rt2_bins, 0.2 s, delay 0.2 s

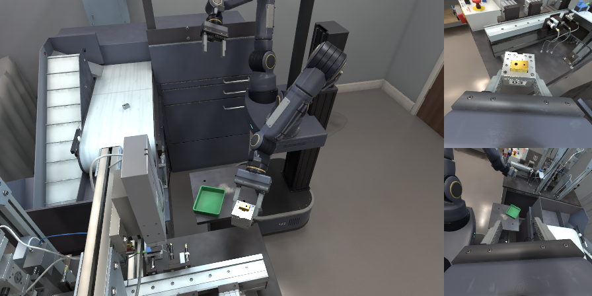R 343 -5 1162, 17 81 -56, 93 6 36, 70. L 359 601 908, 44 70 -56, 85 -53 0, 60. Camera 527 1110 1660, -14 -73 -67, -98 20 -1

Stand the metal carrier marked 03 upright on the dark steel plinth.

0 124 152 100 129 136 126 166 120 101 111 128 129 99 139
